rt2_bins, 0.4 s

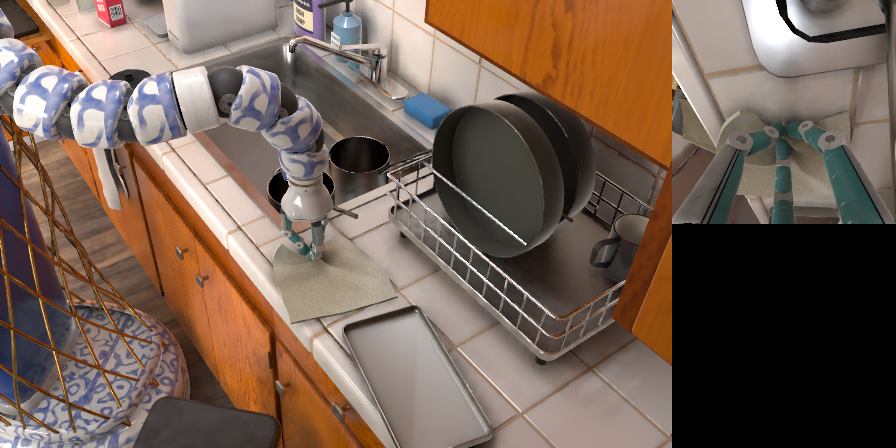R 710 -130 18, 3 -4 -100, 99 11 3, 5, tips 0 -7 147, 9 7 147, -12 6 146. Camera 949 -1081 964, -14 73 -67, 98 19 0

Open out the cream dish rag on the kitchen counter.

0 131 124 144 134 132 128 218 128 128 128 128 128 128 128 128 128
